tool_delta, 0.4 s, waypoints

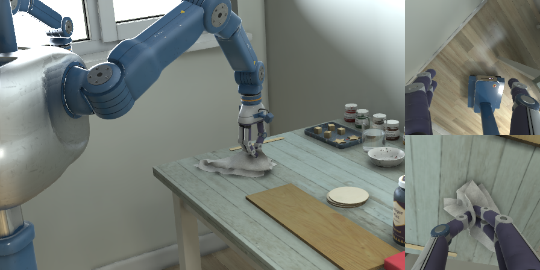R 99 694 1751, 1 100 0, -76 1 -65, 0, tips 0 -7 147, 12 6 148, -12 5 148. L -484 572 2031, 0 100 0, 95 0 -31, 126, tips 0 75 145, 12 -74 147, -12 -74 147. Camera 759, -3 34 94, 100 8 0

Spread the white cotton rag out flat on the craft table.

R483466486500500500500t500515493i500488494m500489495 L501500500500500500500
